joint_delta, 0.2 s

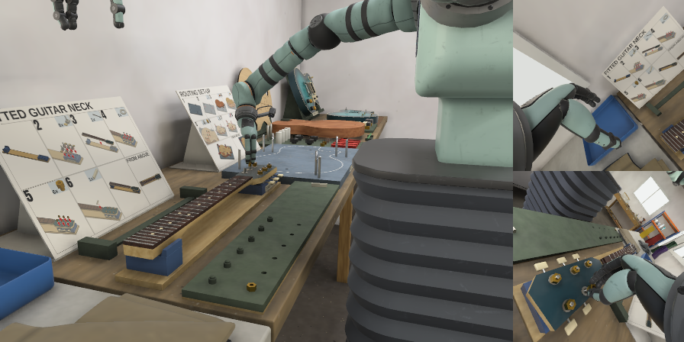R joints 76 48 -125 45 -31 85 22, 485 -327 75, 1 4 -100, -34 94 4, 6, tips 13 30 104, 20 48 105, 6 49 105. L joints 78 76 -55 110 101 -94 82, 501 254 389, 0 0 -100, -100 0 0, 70, tips 12 2 105, 18 -80 105, 3 -81 105. Torso joints 387. Base. Camera 77 774 329, 32 -92 -24, -94 -33 0

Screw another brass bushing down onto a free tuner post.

R489472496451469556437494t502509498i498494498m499496499 Lt500500500i500500500m500500500 B500500500
